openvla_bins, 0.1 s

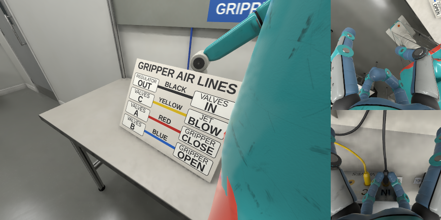R 139 -8 627, 2 83 56, -24 -54 81, 95, tips 0 -95 109, 95 0 109, 0 14 125, -14 0 125. L -311 -189 -64, 0 82 58, 54 -49 68, 50, tips 0 32 123, 73 0 123, 0 -32 123, 17 0 79. Base. Head -57 35. Camera 411, 0 -82 -58

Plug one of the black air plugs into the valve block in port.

128 128 128 128 128 128 163 128 128 128 128 128 128 128 128 128 128 128 128 128 128 128 128 128 128 100 128 128 128 128 128 128 128 128 128 128 128 128 128 128 128 128 128
